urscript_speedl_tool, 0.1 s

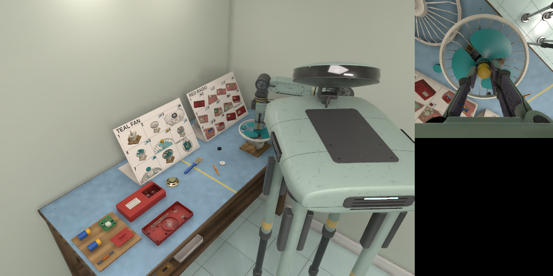R 270 883 1354, -1 100 0, -5 0 -100, 28. Base. Camera 1043, 0 58 81, 100 0 0

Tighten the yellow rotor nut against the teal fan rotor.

speedl(in_tool([0.000, 0.000, 0.000, -0.01, -0.01, -2.01]), a=5)
rq_move(174)
set_base([0.000, 0.000, 0.00])
